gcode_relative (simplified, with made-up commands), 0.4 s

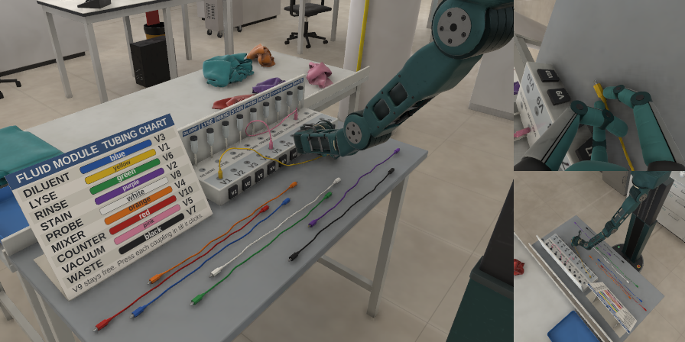R 531 -299 898, 14 -63 -77, -16 75 -64, 24, tips 0 29 106, 14 8 151, -14 8 151. Base. Camera -168 782 1625, 59 -60 -54, -72 -69 0

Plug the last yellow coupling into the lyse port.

G91 G1 X0.5 Y0.5 Z-1.6 A0.0 B0.0 C0.0 S33.0
M100 (index) 4.5 3.3 3.1
M100 (middle) -4.5 2.2 3.9
